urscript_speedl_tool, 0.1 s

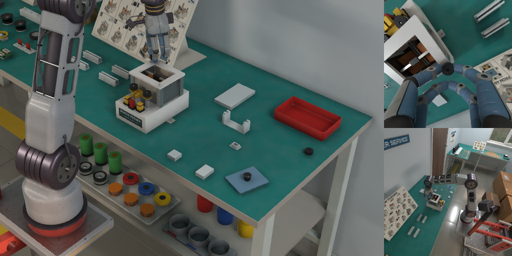R -82 946 1661, 7 100 2, -28 0 96, 18, tips 18 -17 147, 18 17 147, -18 6 143, -18 -5 143. Base. Camera 1100, 1 59 80, 100 -2 0

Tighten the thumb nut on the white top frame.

speedl(in_tool([-0.001, -0.012, 0.000, 0.06, 0.02, 0.72]), a=5)
rq_move(249)
set_thumb([0.000, 0.000, 0.000])
set_index([0.000, 0.000, 0.000])
set_middle([0.000, 0.000, 0.000])
set_ring([0.000, 0.000, 0.000])
set_base([0.000, 0.000, 0.00])
